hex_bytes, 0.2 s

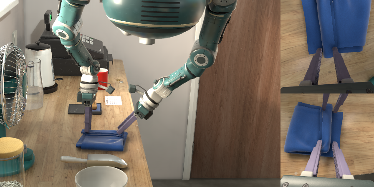R -40 651 1546, -64 76 8, 6 -6 100, 26. L -163 656 1555, -1 99 -11, -6 -11 -99, 26. Camera 697, 2 31 95, 100 -5 0

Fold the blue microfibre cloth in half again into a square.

82A8D27C57307F574FADA8027427979127F3804AB5
